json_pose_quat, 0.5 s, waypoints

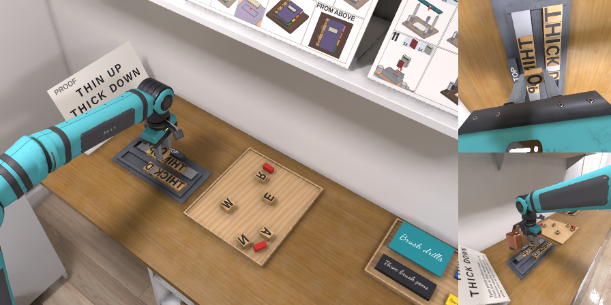R 720 -53 78, 0 0 -100, -100 -3 0, 33. Base. Camera 13 -717 1137, 57 34 -75, 52 -85 1
{"arm": {"position": [0.720, -0.053, 0.078], "rotation": [0.001, 0.718, -0.697, 0.002], "gripper": 0.033}, "base": [0.000, 0.000, 0.000]}

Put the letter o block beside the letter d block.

{"arm": {"position": [0.679, 0.002, 0.049], "rotation": [0.002, 0.682, -0.731, 0.000], "gripper": 0.029}}
